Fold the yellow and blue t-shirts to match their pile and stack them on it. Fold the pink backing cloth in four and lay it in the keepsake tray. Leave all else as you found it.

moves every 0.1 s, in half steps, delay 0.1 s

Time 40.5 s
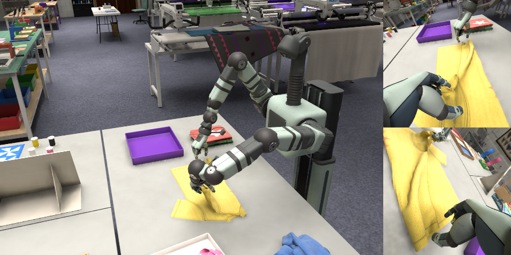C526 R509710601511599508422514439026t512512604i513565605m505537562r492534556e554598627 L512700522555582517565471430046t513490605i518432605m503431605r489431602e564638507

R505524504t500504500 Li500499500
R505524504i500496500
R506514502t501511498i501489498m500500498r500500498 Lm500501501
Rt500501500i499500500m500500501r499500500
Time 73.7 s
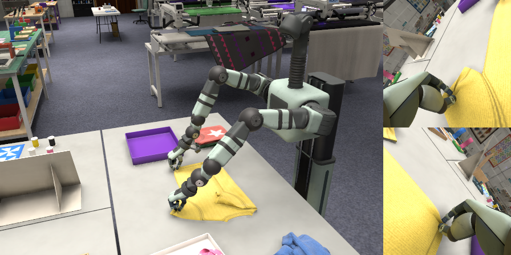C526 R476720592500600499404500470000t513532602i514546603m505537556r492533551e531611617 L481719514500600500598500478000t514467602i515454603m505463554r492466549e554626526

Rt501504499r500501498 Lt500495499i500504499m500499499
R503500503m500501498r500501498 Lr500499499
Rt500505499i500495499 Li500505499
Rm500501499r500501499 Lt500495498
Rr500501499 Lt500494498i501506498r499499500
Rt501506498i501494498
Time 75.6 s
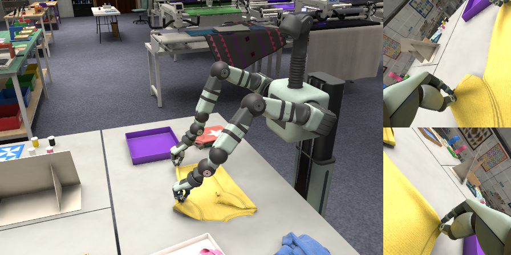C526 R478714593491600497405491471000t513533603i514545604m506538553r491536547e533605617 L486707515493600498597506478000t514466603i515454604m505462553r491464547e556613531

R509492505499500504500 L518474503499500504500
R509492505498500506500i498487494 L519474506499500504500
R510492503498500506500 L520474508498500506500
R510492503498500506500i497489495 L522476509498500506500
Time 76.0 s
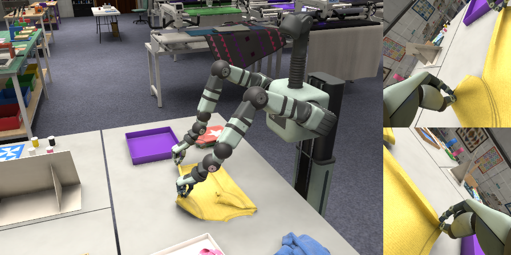C526 R479713594487599496405487471000t512535603i520543604m506538553r491536547e534604617 L489702516489599497597510478000t514466603i515454604m505462553r491464547e559607533

R510492503498500506500t503513495 L523476507498500506500
R511492504498500506500 L524478505498500506500
R511492504498500506500i498488494 L524480505498500506500e513478500
R511492505498500508500i499487494 L527480508498500506500e514476496
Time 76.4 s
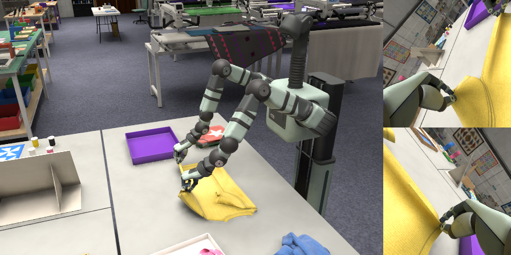C526 R481711594483598494406482471000t511535603i518544604m506538553r491536547e535603617 L493697517485599495596514478000t514466603i515454604m505462553r491464547e561601535

R511494505498500508500 L529480509498500506500t500487495e515476500
R513496506498500508500 L529482509498500506500
R513494504498500508500 L531484509498500506500
R513494504498500508500 L533486510498500508500i501513495
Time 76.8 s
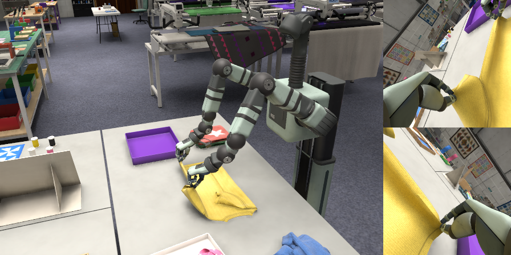C526 R483710595478597492407477471000t509535603i514544604m506538553r491536547e535602617 L499693519480598494596518477000t514466603i515454604m505462553r491464547e565595536

R515494505498500508500 L533488510498500508500
R515496505498500506500 L534488511498500506500
R515496505498500506500 L536488511498500506500t501486494i502514494
R515496505498500508500 L536488511498500506500e517480484
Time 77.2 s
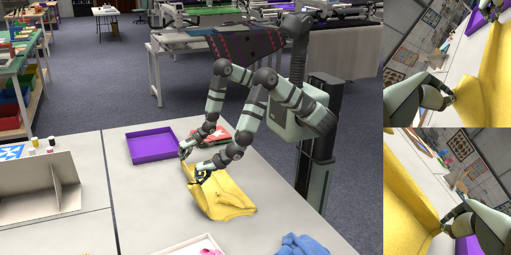C526 R485709596473596491409471472000t509535603i514544604m506538553r491536547e536602616 L506690521475597492595522477000t513466603i514454605m505462553r491464547e567591538

R515496507498500508500 L538488512498500506500e520480475
R513496504498500506500 L531490509498500506500
R508498502 L515496505
L503498503
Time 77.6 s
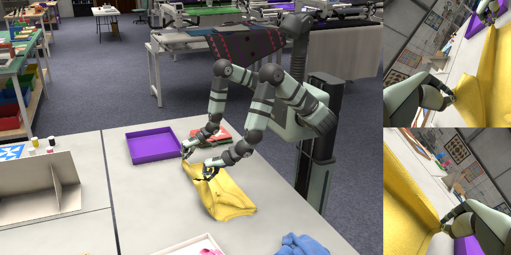C526 R488708597468594489410466472000t509535603i514544604m506538553r491536547e536603615 L513688523471595490594526477000t513466603i514454605m505462553r491464547e571587535

hold
hold
hold
hold
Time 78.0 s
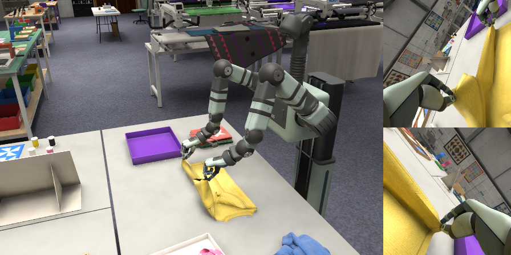C526 R488708597468594489410466472000t509535603i514544604m506538553r491536547e535603615 L513688523471595490594526477000t513466603i514454605m505462553r491464547e571587535

hold
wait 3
R508500502499500504500 L517500505499500504500
R511500505498500508500 L533504508498500506500
R513502504498500508500 L539506508498500506500
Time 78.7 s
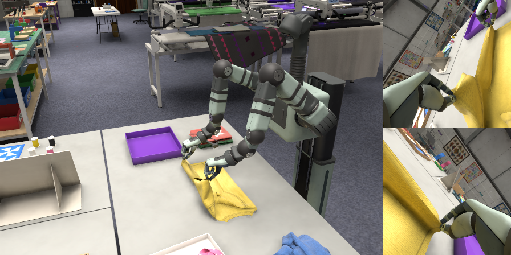C526 R489708597466593489411465472000t509535603i514544604m506538553r491536547e535603615 L515688524469595490593528477000t513466603i514454605m505462553r491464547e572587535

R513502504498500508500 L538508507498500506500
R513504504498502508500 L533510508498500508500
R511504504498502508500 L533510510498500508500
R511506505498500508500 L531510509498500506500
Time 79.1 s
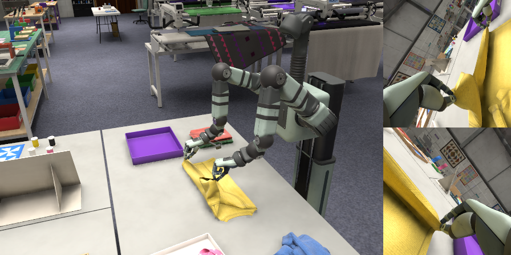C526 R491709598461591487413459473000t509535603i514544604m506538553r491536547e534606615 L523690525465593488592532476000t513466603i514454605m505462553r491464547e572588530

R511504504497500510500 L529512509498502506500
R510504503498500508500 L526514510500502506500
R510504503498500506500 L522514509500500506500
R510506503498500506500 L522514509498500506500
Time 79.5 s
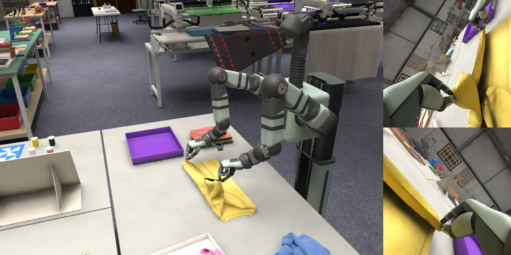C526 R492710598456589486415454474000t509535603i514543604m506538553r491536547e530612617 L528693527460591488590536476000t513466603i514454605m505462553r491464547e571593520

R510506503498500506500 L521516506498500506500
R510506503498500506500 L523518507498502506500
R510506503498500506500 L521520506498502506500e512574420
R512506502498500506500 L519520506498500506500e520582420
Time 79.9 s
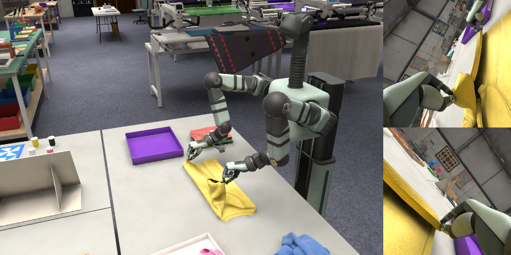C526 R494711599453587485417450474000t509535603i514543604m506538553r491536547e525620624 L532696529457589487589539475000t513466603i514454605m505462553r491464547e570604506

R512506502498500506500 L519520506498500506500e524586430
R510506503498500506500 L519518506498500506500e526586443
R507506504498500506500 L517518505496500505500e527580452
R509504505498500506500e498524533 L515520505496502505500e531572461
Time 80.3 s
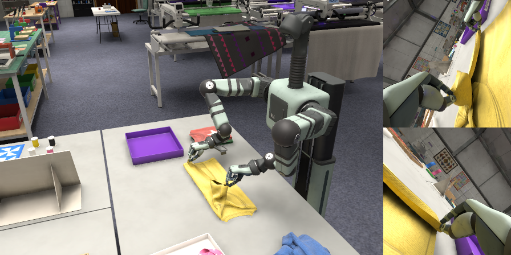C526 R495713599449585484419447475000t509535603i514543604m506538553r491536547e520633637 L536701530454588486587542475000t513466603i514454605m505462553r491464547e576622490

R510504503e500512521 L515520505e528566469
R510504503497500503500e499508510 L515522505499500504500e530562476
R508506502e501508504 L513522504e532560478
R506506502e501508498 L511522504e532552485
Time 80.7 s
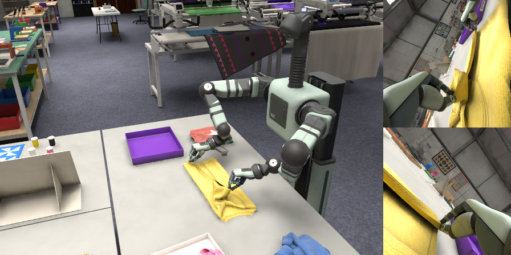C526 R496714600447583483421444476000t509534603i514543604m506538553r491536547e520638644 L538706530452586485586544474000t513466603i514454605m505462553r491464547e583638483

R508506502499500502500e500504500 L513522506499500502500e525550487
R508504502499500504500 L511520504499500504500e523544492
R506506502 L510520503e523536494
L507514504
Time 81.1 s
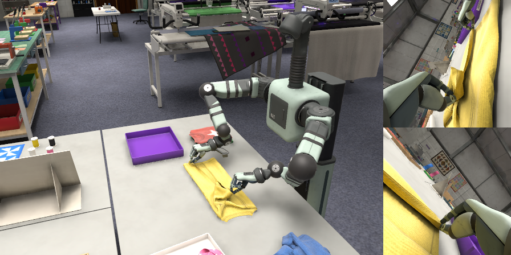C526 R497716600446582483422443476000t509534603i514543604m506538553r491536547e520640646 L540711530450585484585545474000t513466603i514454605m505462553r491464547e589649480

hold
hold
hold
R504498501
hold
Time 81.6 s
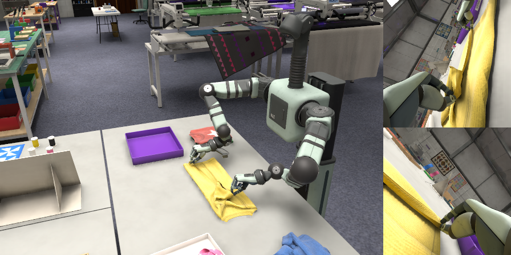C526 R497716600446582482422443476000t509534603i514543604m506538553r491536547e520641645 L541712531450585484585545474000t513466603i514454605m505462553r491464547e591652479

Rt505509497i501492497m500500502r500499502e499490491 L502500501t501490496i502510496m500500502r501501501
Rt504502500i500499500m500499506r500498505 L502502501t499499499i500502499m500500504r501501504e510502495
R504498501t504493501i499508501m500499505r500499505 Lt499508501i499493501m500502507r501503506e514506496
Rt504496501i499505501m500499506r500499505 L503500503t499505501i499495501m500501507r500502506e514506494
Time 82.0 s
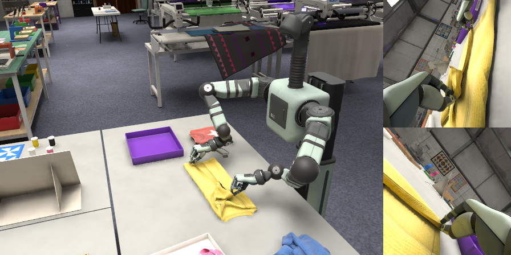C526 R497716600446582482422443476000t509534604i514544604m506537555r492535549e520640645 L541712530450585484585545474000t514467603i514454605m505462555r492465549e592652479

R506496502t504493501i499508501m500500505r500499504 Lt499508501i499492501r500501505e512504495
R506496502t501492500i499508500m500499503 L501498502t500508500i499493500
R506492502502500492500t500491500i499508500m500500502r500500502 L501494504503500490500t500508500i499492500m500500501e512470487
R506488502505500485500t499494500 L501488504506502481500i500495500
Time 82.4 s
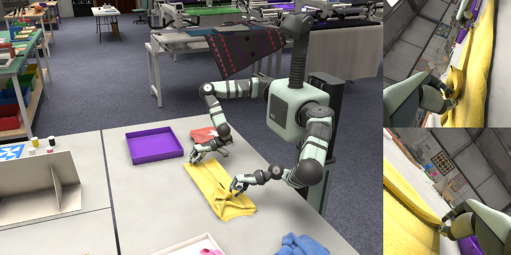C526 R497716600446582482421443476005t513526605i513552605m506536562r492533555e520640647 L541712531450585484585545474007t512475604i513446605m506463561r492467555e594653478

R510482501506500481500 L503480503509502478500
R512478502506500481500 L508474502509500478500
R513474504506500481500 L510470503507500477500
R515472507505500483500 L513470500505498476500
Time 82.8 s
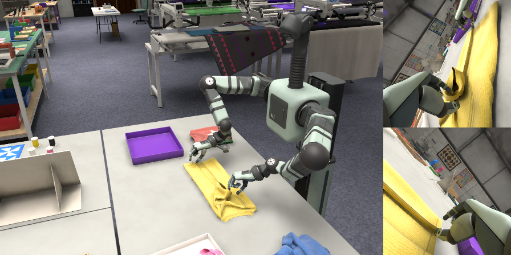C526 R499713600457589485415455474014t513521605i513557605m506536563r492534556e521626639 L541709531463592489591534475014t512480604i513442605m506464562r492466556e596633475

R513480506504500489500 L510482495503496484500e481402536
Le494464513
hold
R502500499
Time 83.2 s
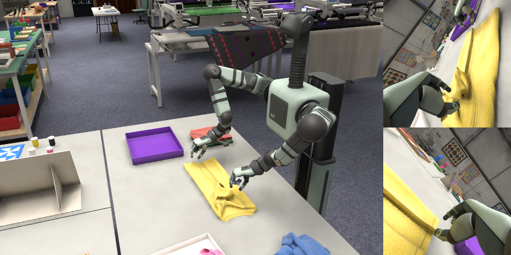C526 R501709601465593488411463473014t512521605i513558605m506536563r492534556e525613634 L543705531474596492594524477015t512480604i513441605m506464562r492466556e593614481

hold
hold
L503498503
hold
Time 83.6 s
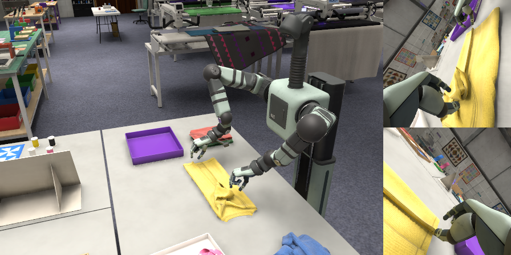C526 R501709601465593488411463472014t512521605i513558605m506536563r492534556e525613634 L542705531474596492594524477015t512480604i513441605m506464562r492466556e593614481

hold
B500501499
B499508495
B498521487
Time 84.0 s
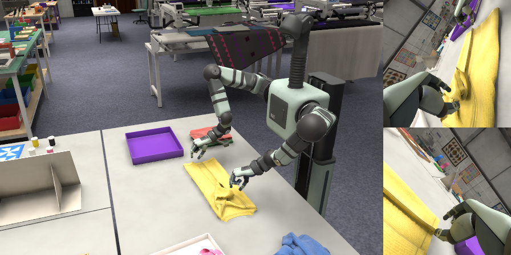C526 R501709601465593488411463473014t512521605i513558605m506536563r492534556e525613634 L542705531474596492594524477015t512480604i513441605m506464562r492466556e593614481

B498535478
B497546472
B497551470
B497550470
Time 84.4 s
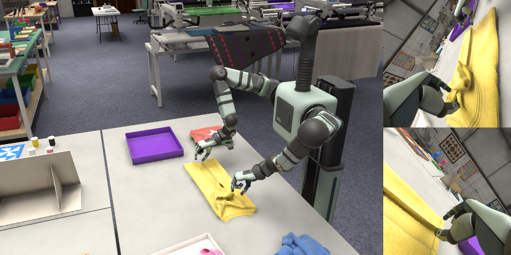C526 R507709595464593490410463479014t512521605i513558605m506536563r492534556e532613627 L544705521473596494593524470015t512480604i513441605m506464562r492466556e591614470

B497543473
B498533479
B499518488
hold
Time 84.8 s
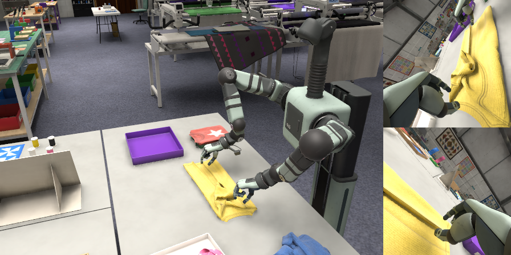C526 R513709586463593494408463486014t512521605i513558605m506536563r492534556e541613617 L544705510473596496590524464015t512480604i513441605m506464562r492466556e586614456

hold
hold
hold
hold
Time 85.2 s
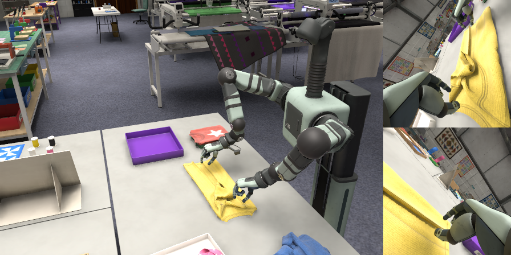C526 R513709588463593493408463486014t512521605i513558605m506536563r492534556e541613617 L544705512473596496590524463015t512480604i513441605m506464562r492466556e586614455

hold
hold
hold
L496494513502492494500t500501500i500499500
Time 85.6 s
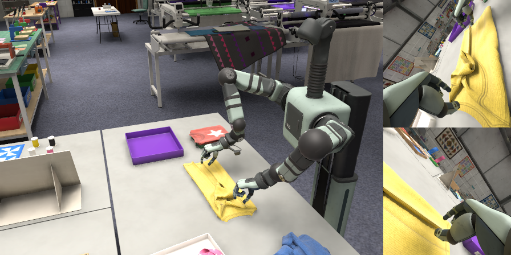C526 R513709587463593493408463486014t512521605i513558605m506536563r492534556e541613616 L544705511473596496590524464015t512480604i513441605m506464562r492466556e586614455

L490488524505482489500t500502500i500498500
L487484529505478489500t500503500i499497500
L487486529505478489500t500503500
L487488528505476489500i500499500
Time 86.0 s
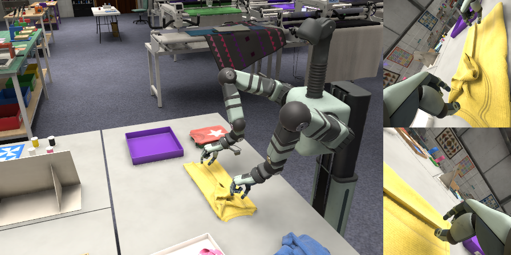C526 R513709587463593493408463486014t512521605i513558605m506536563r492534556e541613616 L541703516480598496595519475018t512482604i513439605m506464562r492466556e576600474

L487490528506474487500t500503500i500497500
L487492529508472488500t500501500i500498500
L489496528509472486500t500503500i500496500
L491498529506472487500t500502500i500499500
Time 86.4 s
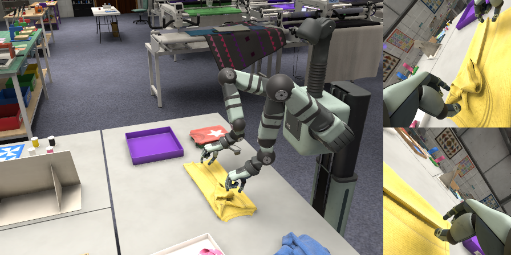C526 R513709587463593493408463486014t512521605i513558605m506536563r492534556e541613616 L539701522490599498599510495021t512484604i512437606m506464562r492466556e572589505

L491502531505472491500t500503500i500498500
L491506535502474494500e496512555
L491512537501476496500e487522536
L492516533501478496500i500499500e480528523
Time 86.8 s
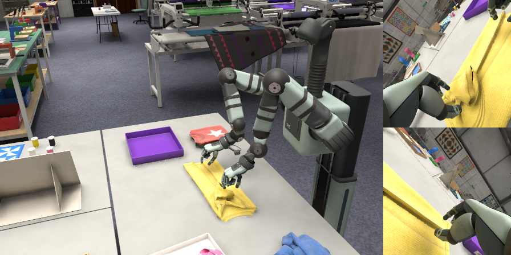C526 R513709587463593493408463486014t512521605i513558605m506536563r492534556e541613616 L536702529497600500599503515025t512487604i512435605m506464562r492466556e573588521

L494518525501478496500e478530512
L499518518501480496500e476532503
L501520511501488498500e476530495
L501520502e480528492
